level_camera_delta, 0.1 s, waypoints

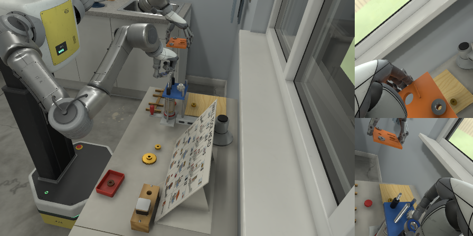R -27 493 919, -2 99 12, 76 -6 65, 12, tips 16 31 122, 18 68 123, 7 48 68, -11 46 60. L 27 476 1222, 0 100 0, -98 0 18, 90, tips 10 1 134, 26 -106 136, 7 -105 136, -11 -106 131. Base. Camera 816, 3 61 79, 100 -5 0

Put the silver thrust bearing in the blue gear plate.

R527504546500500499488t500507498i501494498m500500500r500501500 L500499501500501500486t497477501i499509502m499507500r500505501 B500500500
